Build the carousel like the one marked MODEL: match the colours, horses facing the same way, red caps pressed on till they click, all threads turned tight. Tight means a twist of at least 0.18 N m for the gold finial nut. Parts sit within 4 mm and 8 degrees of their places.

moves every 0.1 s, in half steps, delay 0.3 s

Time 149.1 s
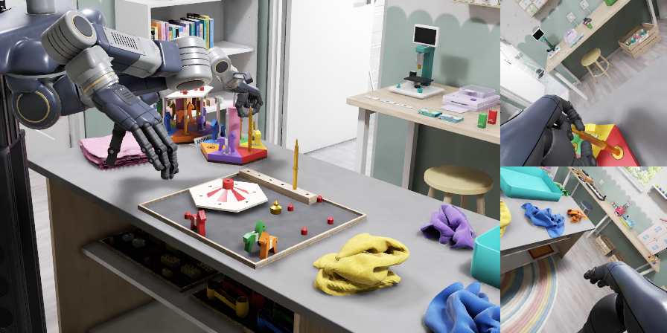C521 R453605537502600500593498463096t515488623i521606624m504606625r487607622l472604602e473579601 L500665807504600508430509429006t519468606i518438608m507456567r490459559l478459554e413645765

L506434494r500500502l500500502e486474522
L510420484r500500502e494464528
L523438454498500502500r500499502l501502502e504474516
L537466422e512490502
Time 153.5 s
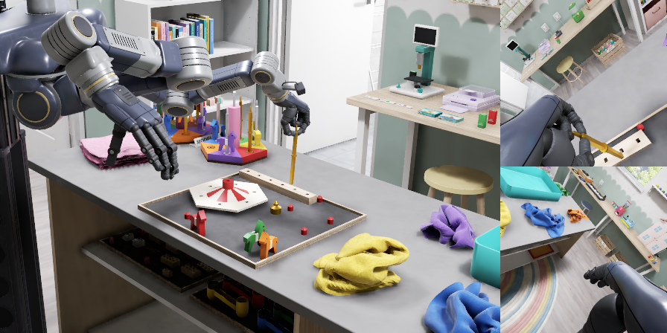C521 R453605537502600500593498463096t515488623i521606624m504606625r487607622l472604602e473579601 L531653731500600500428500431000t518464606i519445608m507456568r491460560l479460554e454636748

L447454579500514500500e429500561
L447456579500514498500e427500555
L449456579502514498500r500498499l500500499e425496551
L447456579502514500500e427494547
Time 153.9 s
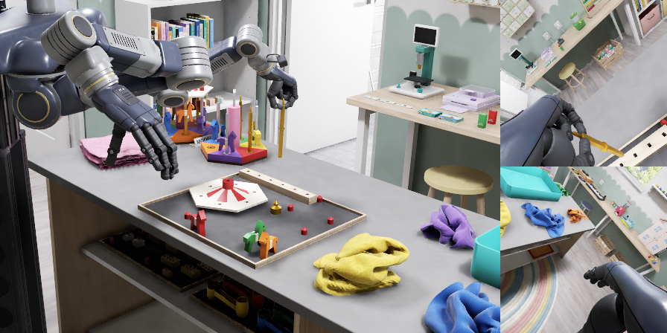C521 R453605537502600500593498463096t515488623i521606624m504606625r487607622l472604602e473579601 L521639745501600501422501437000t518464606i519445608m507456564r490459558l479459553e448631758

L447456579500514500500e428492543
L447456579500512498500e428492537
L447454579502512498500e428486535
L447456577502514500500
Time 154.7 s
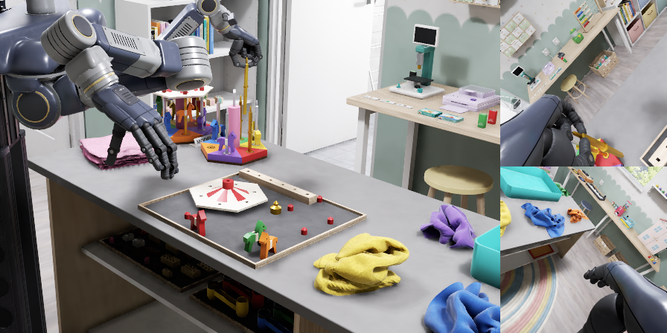C521 R453605537502600500593498463096t515488623i521606624m504606625r487607622l472604602e473579601 L495618781504600503411504455000t518464606i519445608m507456564r490458557l478459552e424627774

L443476583500514498500e432480517
L443490581502512498500
L447500577502512498500
L459506562500510498500
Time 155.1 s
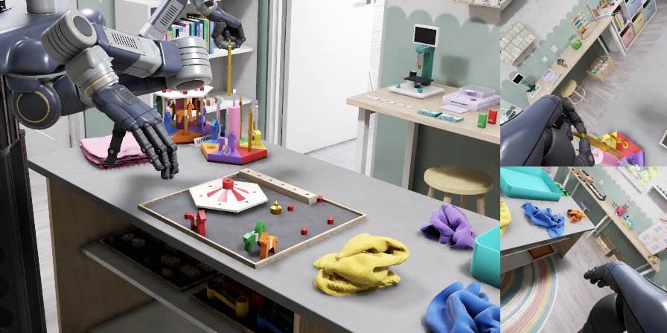C521 R453605537502600500593498463096t515488623i521606624m504606625r487607622l472604602e473579601 L482609800506600502407506465000t518464606i519445608m507456564r490458557l478459552e416622778

L472506544500508498500
L488504522
hold
hold
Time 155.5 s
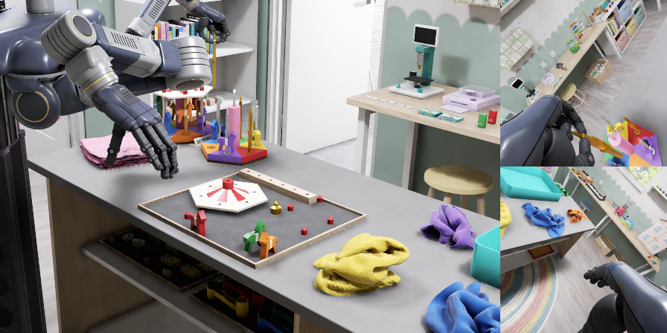C521 R453605537502600500593498463096t515488623i521606624m504606625r487607622l472604602e473579601 L471609815508600502404508473000t518464606i519445608m507456564r490458557l478459552e408619780

hold
L502522500500500502500
L502546500502502502500
L502566500
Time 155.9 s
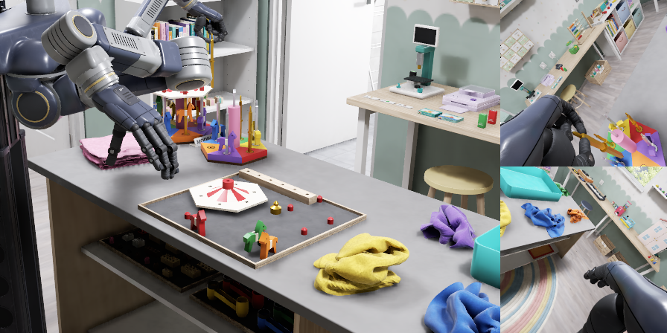C521 R453605537502600500593498463096t515488623i521606624m504606625r487607622l472604602e473579601 L470609817508600502404508474000t518464606i519445608m507456564r490458557l478459552e407619780

L502582500502502500500e458556478
L502592500
L500596500500502500500
L502598498
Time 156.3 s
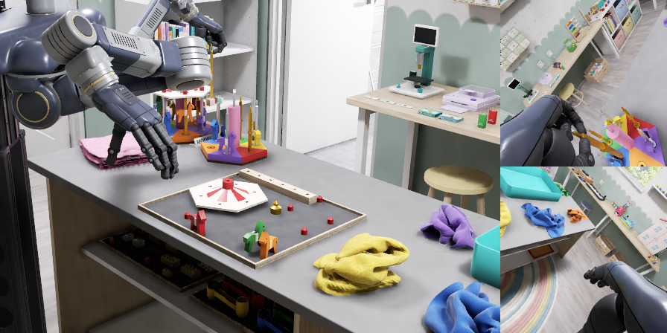C521 R453605537502600500593498463096t515488623i521606624m504606625r487607622l472604602e473579601 L469620817507600503403508476000t518464606i519445608m507456564r490458557l478459552e406625778

L504598498
L504590498
L502578500e468540468
L502558500
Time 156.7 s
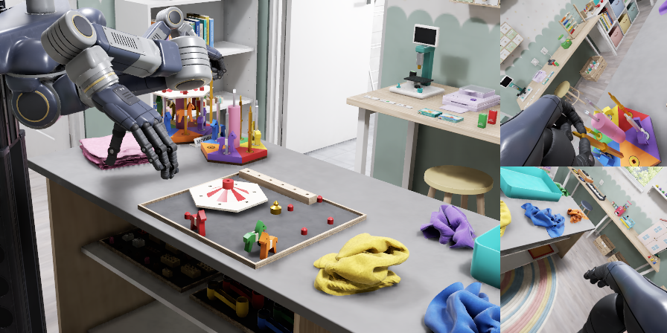C521 R453605537502600500593498463096t515488623i521606624m504606625r487607622l472604602e473579601 L469641817507600503403508477000t518464606i519445608m507456564r490458557l478459552e402639771

L502542500
L502522500
hold
hold
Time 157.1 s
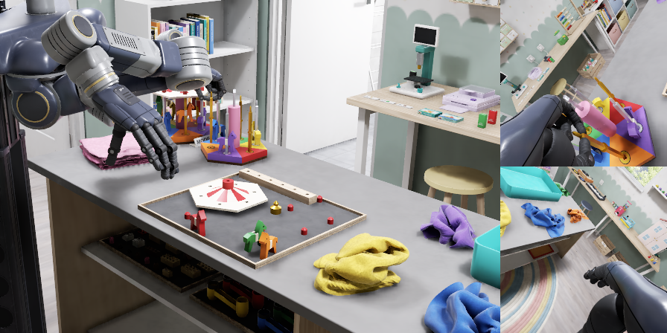C521 R453605537502600500593498463096t515488623i521606624m504606625r487607622l472604602e473579601 L469657817507600503403508477000t518464606i519445608m507456564r490458557l478459552e400647764

hold
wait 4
L500502494
L498502492e486512488
L500502494e488510488
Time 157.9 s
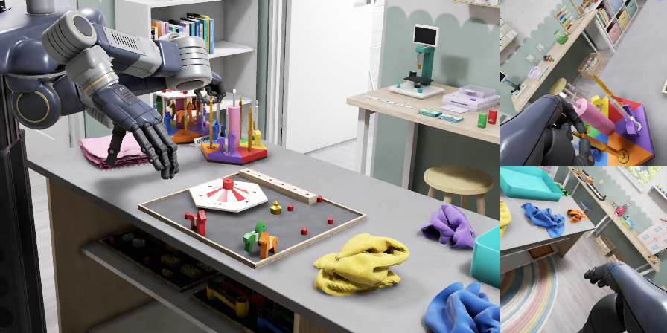C521 R453605537502600500593498463096t515488623i521606624m504606625r487607622l472604602e473579601 L469658817507600503403508477000t518464606i519445608m507456564r490458557l478459552e400649763

hold
hold
L502502500
hold
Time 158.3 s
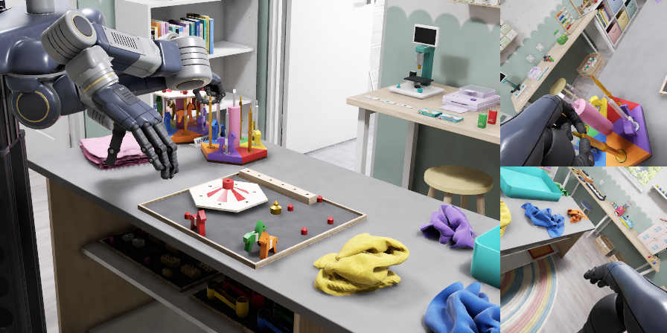C521 R453605537502600500593498463096t515488623i521606624m504606625r487607622l472604602e473579601 L468658816507600503403508477000t518464606i519445608m507456564r490458557l478459552e400650762

hold
L502506500
L502510502
L502514502
L504518500
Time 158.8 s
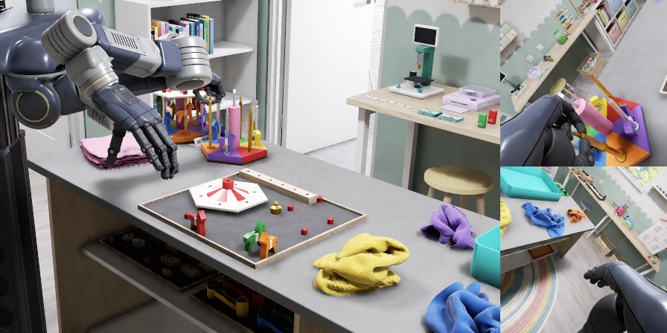C521 R453605537502600500593498463096t515488623i521606624m504606625r487607622l472604602e473579601 L468658816507600503403508477000t518464606i519445608m507456564r490458557l478459552e400650762

L504522498
L502526498
L502524500
L504520500
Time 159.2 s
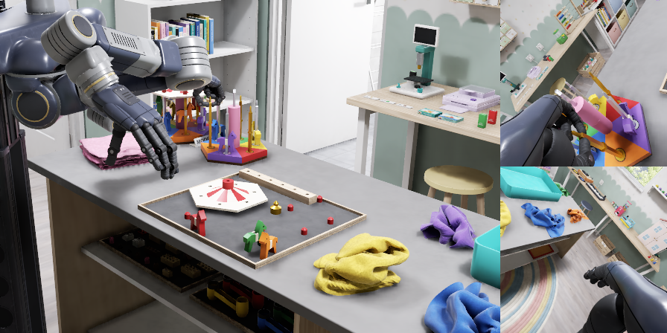C521 R453605537502600500593498463096t515488623i521606624m504606625r487607622l472604602e473579601 L468661816507600503403508477000t518464606i519445608m507456564r490458557l478459552e400650761

L504514500
hold
hold
L502496500
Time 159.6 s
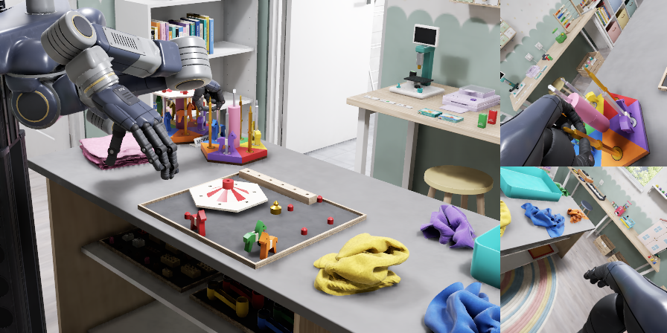C521 R453605537502600500593498463096t515488623i521606624m504606625r487607622l472604602e473579601 L468664816507600503403508477000t518464606i519445608m507456564r490458557l478459552e400652759

L502488500
L504488500
hold
hold
hold
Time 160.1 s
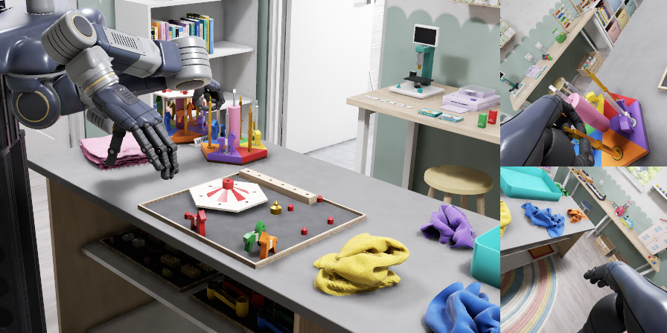C521 R453605537502600500593498463096t515488623i521606624m504606625r487607622l472604602e473579601 L468663816507600503403508477000t518464606i519445608m507456564r490458557l478459552e400652760

L506502502496500502500
L508504504492502504500
hold
hold
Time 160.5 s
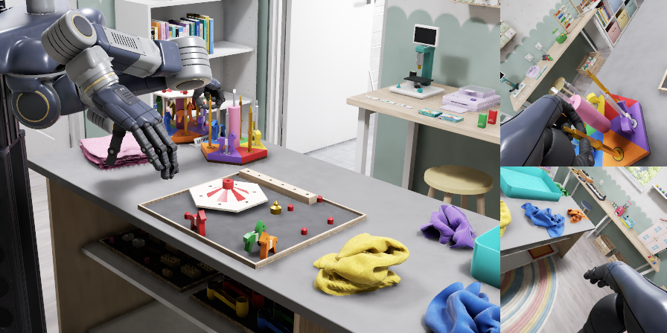C521 R453605537502600500593498463096t515488623i521606624m504606625r487607622l472604602e473579601 L468662816507600503403508477000t518464606i519445608m507456564r490458557l478459552e400651760

hold
L504504500
L504508502
L504516502
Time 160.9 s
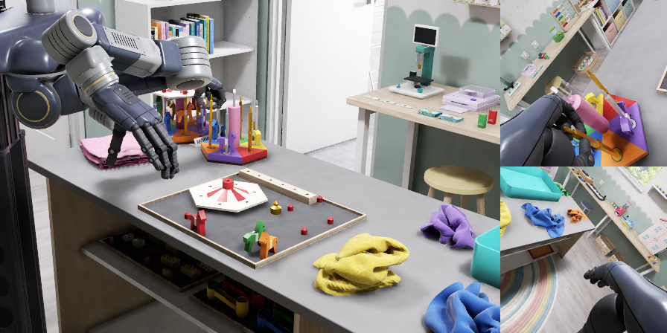C521 R453605537502600500593498463096t515488623i521606624m504606625r487607622l472604602e473579601 L469663816506600500403505478000t518464606i519445608m507456564r490458557l478459552e402650762

L504518500
L504512500
L502508500
hold
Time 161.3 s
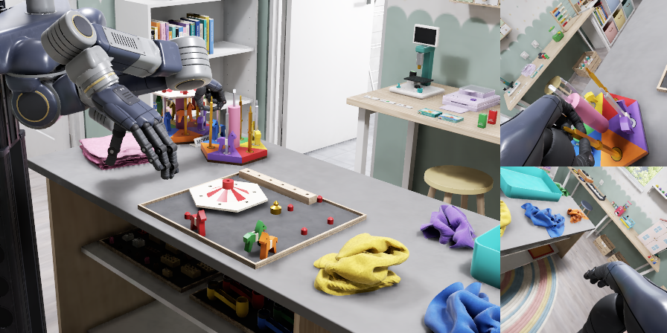C521 R453605537502600500593498463096t515488623i521606624m504606625r487607622l472604602e473579601 L469665817506600500403505478000t518464606i519445608m507456564r490458557l478459552e402650761

hold
L502494500
L502484500
L504486500t501496498i500503499
hold
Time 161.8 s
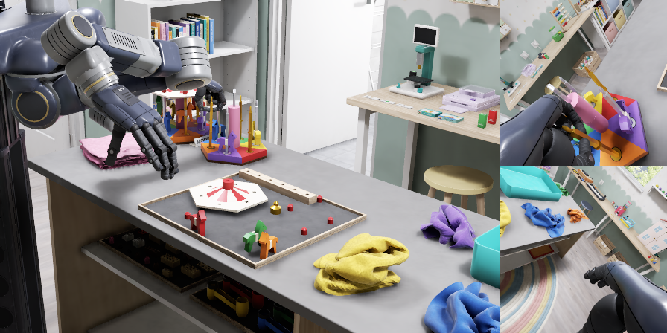C521 R453605537502600500593498463096t515488623i521606624m504606625r487607622l472604602e473579601 L469665817506600500403506478000t518464606i519445608m507456564r490458557l478459552e402651761

hold
hold
L500502500502500496500
L500504498502498494500
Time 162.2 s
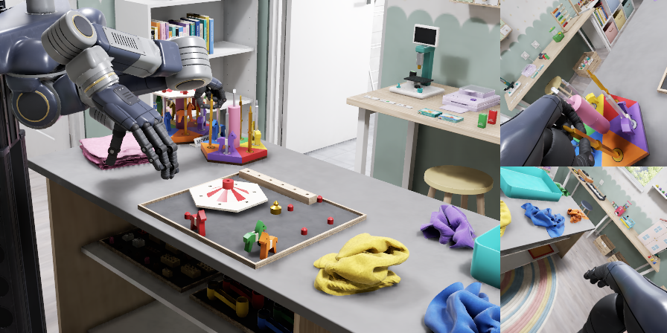C521 R453605537502600500593498463096t515488623i521606624m504606625r487607622l472604602e473579601 L469662817506600500403505478000t518464606i519445608m507456564r490458557l478459552e402650762

L500504498502498496500
hold
hold
hold
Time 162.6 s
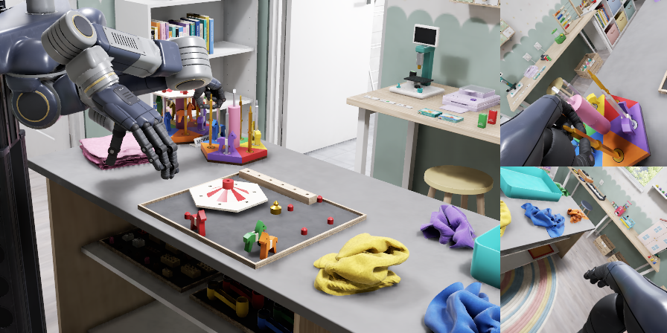C521 R453605537502600500593498463096t515488623i521606624m504606625r487607622l472604602e473579601 L469663816508600501403508477000t518464606i519445608m507456564r490458557l478459552e401651761

hold
hold
hold
L504504500
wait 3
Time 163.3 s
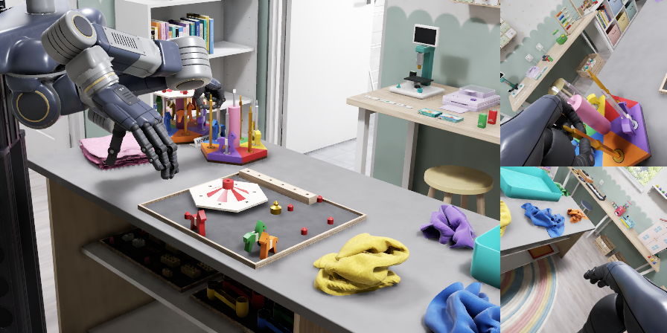C521 R453605537502600500593498463096t515488623i521606624m504606625r487607622l472604602e473579601 L469663816509600501403509477000t518464606i519445608m507456564r490458557l478459552e401651760

L500500496
L498500492
L500500494
hold
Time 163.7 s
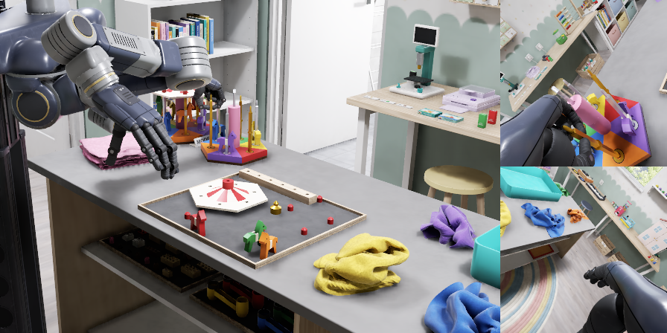C521 R453605537502600500593498463096t515488623i521606624m504606625r487607622l472604602e473579601 L469663816509600501403509477000t518464606i519445608m507456564r490458557l478459552e401651760

hold
L502506500
L502510500
L502514500
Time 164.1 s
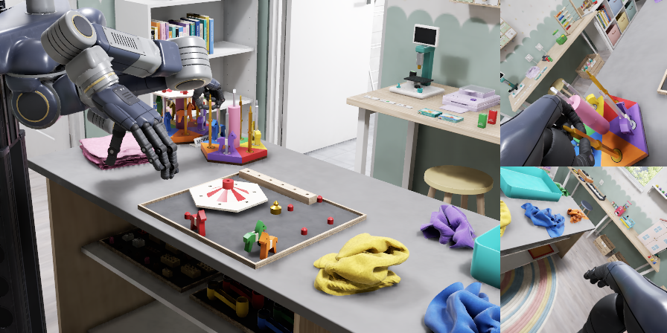C521 R453605537502600500593498463096t515488623i521606624m504606625r487607622l472604602e473579601 L468663815509600502403509477000t518464606i519445608m507456564r490458557l478459552e401652760

L502516500
L502512500
hold
hold
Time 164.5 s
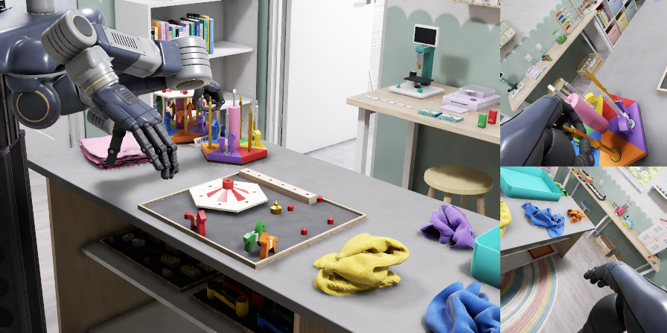C521 R453605537502600500593498463096t515488623i521606624m504606625r487607622l472604602e473579601 L468665815509600501403509477000t518464606i519445608m507456564r490458557l478459552e401652759

hold
L504494500
L504484500
L504486500
hold
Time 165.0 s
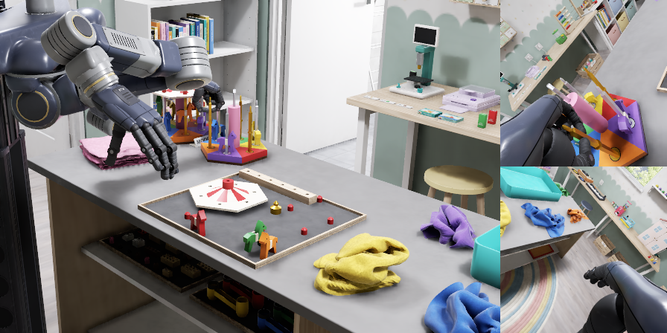C521 R453605537502600500593498463096t515488623i521606624m504606625r487607622l472604602e473579601 L468665815509600502403509477000t518464606i519445608m507456564r490458557l478459552e401653759

hold
hold
L504504502
L506504504
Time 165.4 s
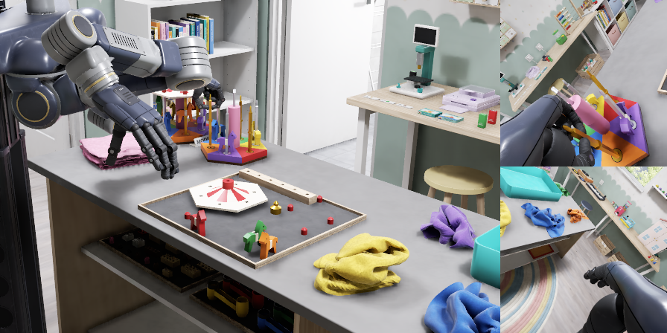C521 R453605537502600500593498463096t515488623i521606624m504606625r487607622l472604602e473579601 L468662816509600502403509477000t518464606i519445608m507456564r490458557l478459552e401652760

L506502504
Lt500497499i501504498
hold
hold
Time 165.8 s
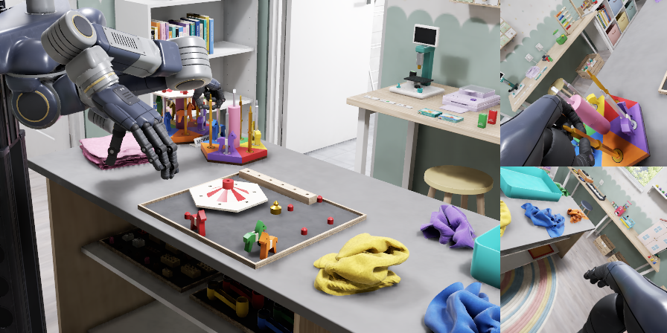C521 R453605537502600500593498463096t515488623i521606624m504606625r487607622l472604602e473579601 L469663816509600501403509477000t518464606i519445608m507456564r490458557l478459552e401652760

L502506500
L502510500
L504514500
L504516500
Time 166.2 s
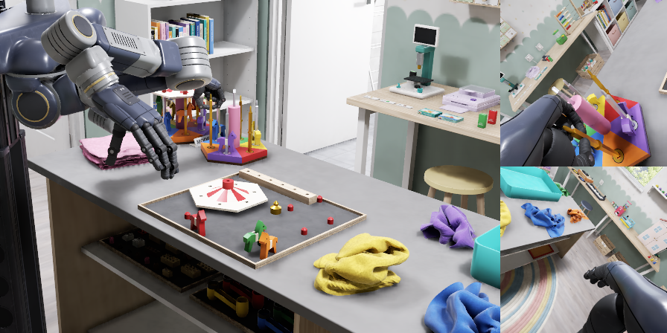C521 R453605537502600500593498463096t515488623i521606624m504606625r487607622l472604602e473579601 L469663816509600502403509477000t518464606i519445608m507456564r490458557l478459552e401651760

L502512498
L502506498
hold
hold
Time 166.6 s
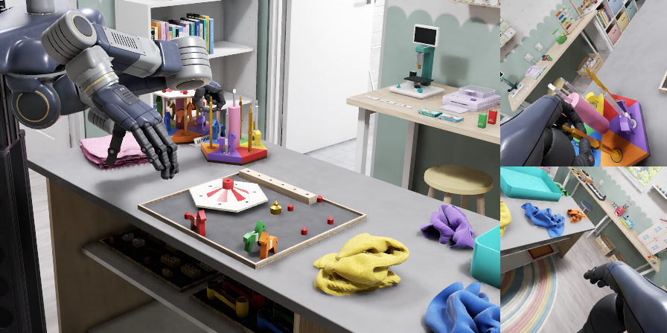C521 R453605537502600500593498463096t515488623i521606624m504606625r487607622l472604602e473579601 L469665816509600502403509477000t518464606i519445608m507456564r490458557l478459552e401652759

L504494500
L502484500
L502486500
hold
hold
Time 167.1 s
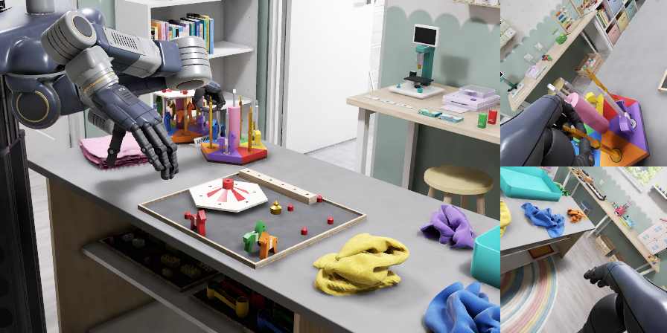C521 R453605537502600500593498463096t515488623i521606624m504606625r487607622l472604602e473579601 L469664816509600501403509477000t518464606i519445608m507456564r490458557l478459552e401652759

hold
L502502498
L500504496
L500504496
hold
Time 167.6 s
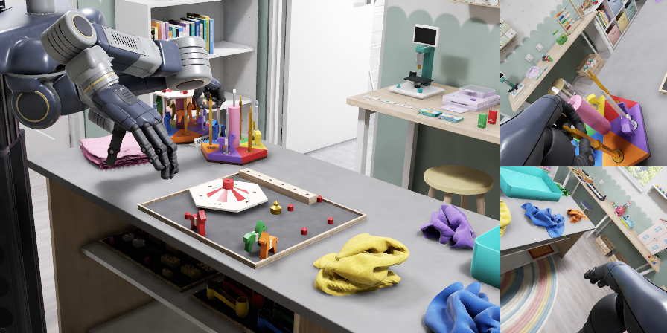C521 R453605537502600500593498463096t515488623i521606624m504606625r487607622l472604602e473579601 L469662816509600501403509477000t518464606i519445608m507456564r490458557l478459552e401652760

hold
L504504498
L504508498
L502514498
